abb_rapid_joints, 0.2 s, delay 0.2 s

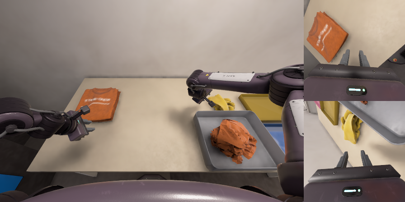R joints 96 32 -124 81 -75 -36 109, 615 -355 161, 42 -61 -67, -38 55 -74, 40. L joints 105 98 -108 143 -68 -18 73, 373 298 218, 42 -7 -90, -78 -54 -32, 29. Torso joints 785. Base. Head 0 50. Camera 132 1 697, 64 0 -77, 0 -100 0
T_ROB_R: MoveAbsJ [96.3,31.8,-123.9,80.9,-74.7,-36.3,109.2], vmax, fine, tool0;
T_ROB_R: g_MoveTo 40.0;
T_ROB_L: MoveAbsJ [105.0,97.8,-107.9,143.1,-68.1,-18.1,73.4], vmax, fine, tool0;
T_ROB_L: g_MoveTo 29.3;
Set_torso [785.5];
Set_base [0.0,0.0,0.0];
Set_head [0.1,50.1];

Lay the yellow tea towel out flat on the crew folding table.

T_ROB_R: MoveAbsJ [95.7,31.7,-124.2,79.9,-73.5,-36.4,108.2], vmax, fine, tool0;
Set_base [0.1,-0.2,0.0];
